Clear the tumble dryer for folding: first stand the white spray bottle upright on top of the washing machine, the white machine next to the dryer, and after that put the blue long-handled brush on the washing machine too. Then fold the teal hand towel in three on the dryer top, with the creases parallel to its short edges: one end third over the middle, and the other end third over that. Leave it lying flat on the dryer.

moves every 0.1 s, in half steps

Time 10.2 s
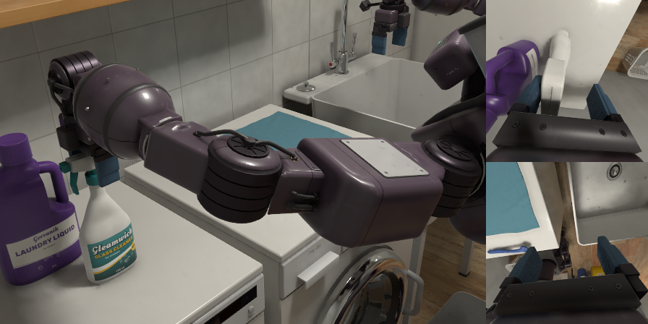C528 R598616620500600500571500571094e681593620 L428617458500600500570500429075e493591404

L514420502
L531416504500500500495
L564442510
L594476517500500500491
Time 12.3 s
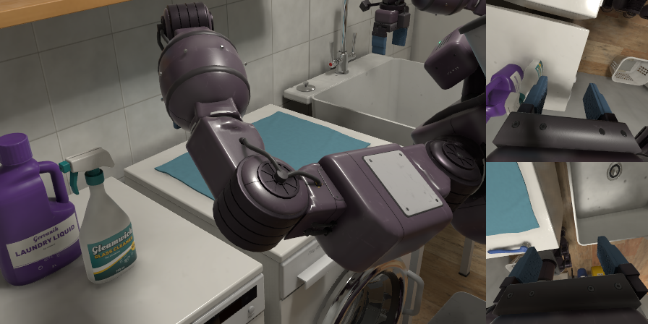C528 R598616620500600500571500571094e681592620 L474601465500600500571500430062e500593390

L497506495500496500500
L496508493502494499500
L496508493502494499500
L498510492502492499500e503510492
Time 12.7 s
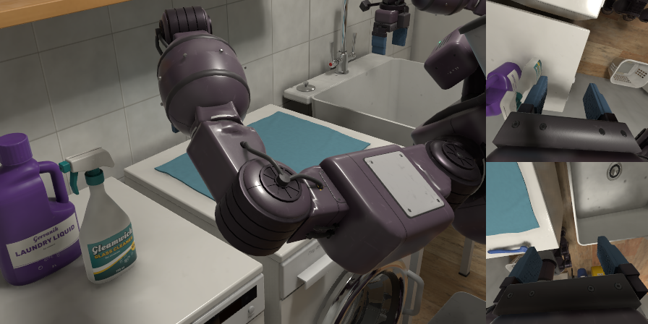C528 R598616620500600500571500571094e681592620 L473603464500600501574501432062e500593389

L498512492502492499500e501514493
L497512490503490501500e502518490
L497514490503490501500e503516489
L497516490502490499500e503514489
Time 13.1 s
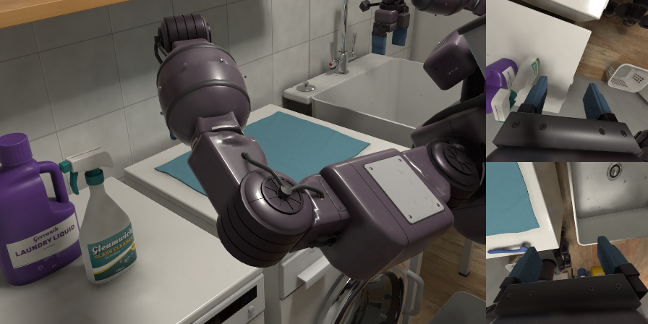C528 R598616620500600500571500571094e681593620 L473605462500600503578502437062e501597387

L495520491504490498500e503516489
L495520491504488498500e502520490
L497524490505488497500e500528491
L496526493504488495500e503528487
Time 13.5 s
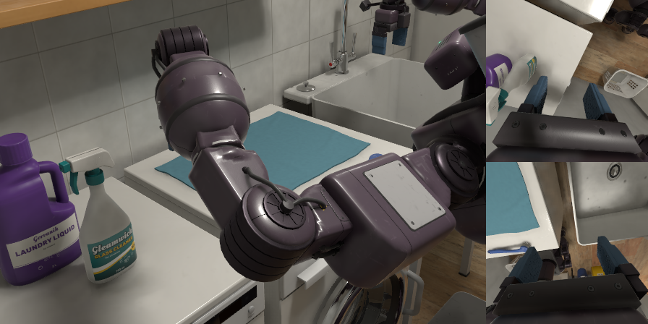C528 R598616620500600500571500571094e681592620 L472609460501600505583502444062e501601385

L495530496504488495500e502526490
L495530496504488495500e500532491
L499532498504488495500e498538492
L499536503506488495500e497538495
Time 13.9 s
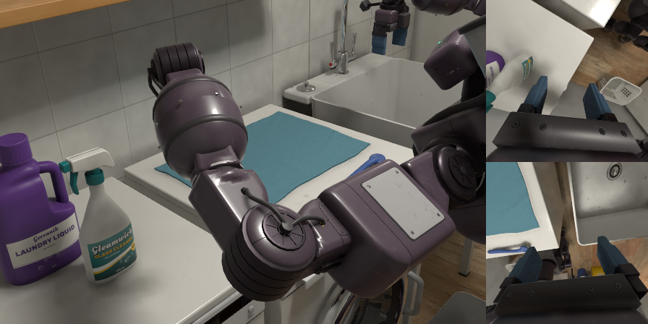C528 R598616620500600500571500571094e681593620 L471616459504600508587501451062e501607383

L501538506506488495500e496536497
L500540509505488493500e493540499
Re500504500 L502540513507488492500e493544504
L503544519507490492500e491546509
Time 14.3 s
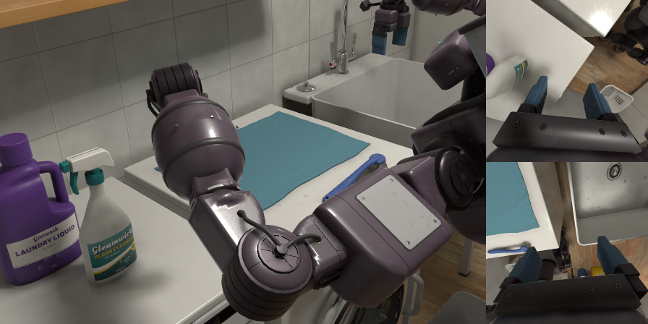C528 R598616620500600500571500571094e681593620 L471624461508599513591498459062e500616383

Re501494497 L506544524507492492500e492546506
L508544529506492490500e488546515
L511542535508492489500e487552518
L514544540508494489500e485550523
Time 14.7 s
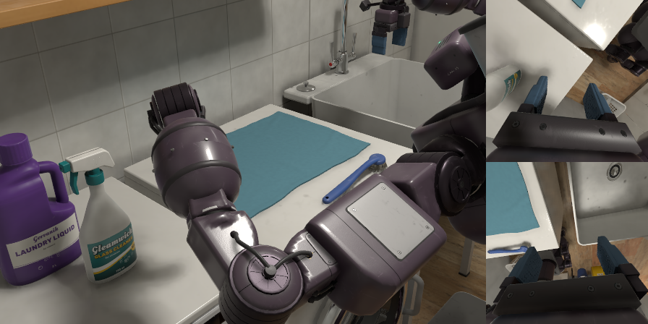C528 R598616620500600500571500571094e681592619 L473633466513597519593494465062e498625386

L517544545506496490500e483548529
L519540551506498490500e482546534
L525538557505498488500e480548540
L528536562505500488500e479548542
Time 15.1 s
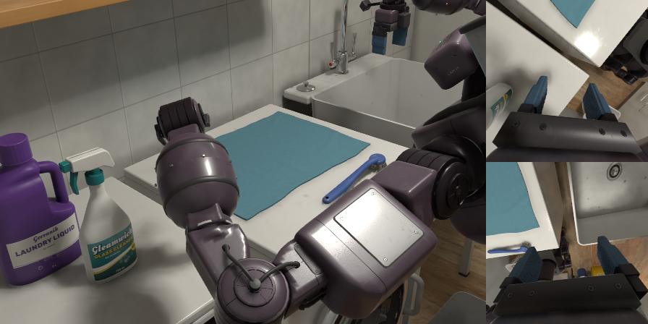C528 R598615620500600500571500571094e681592619 L477641477520595523594488467062e494635392

L531534565506502490500e479546547
L536530569504502491500e477540552
L539524572504504491500e476534558
L545520574504506491500e476530562
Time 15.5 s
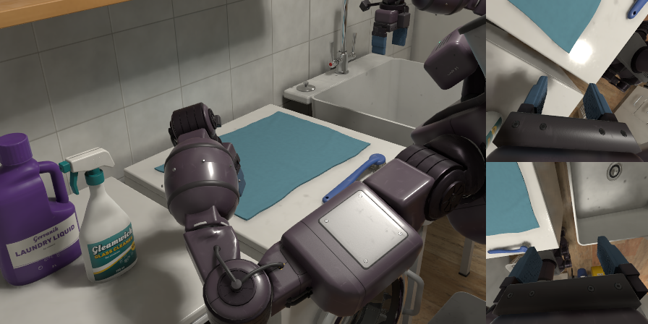C528 R598616620500600500571500571094e681592619 L484647490527593525592483465062e490643403

L549518574503506492500e477530564
L552514575502508495500e477524568
L556510575502510495500e478518572
L560506573502510495500e479514574
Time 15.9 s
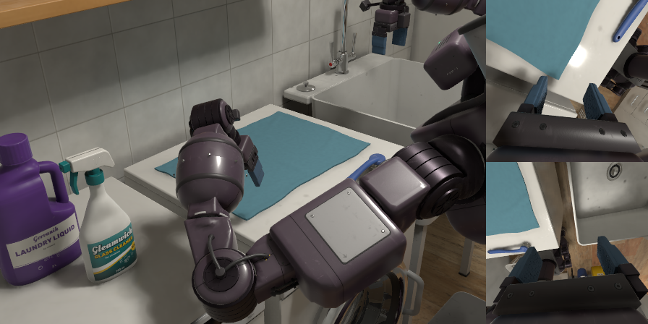C528 R598616620500600500571500571094e681592619 L495651506533591524589479460062e485648417

L564504568501510497500e480508575
L568502566499510498500e480504575
L569500564500512500500e483498576
L568496557498512501500e486492577
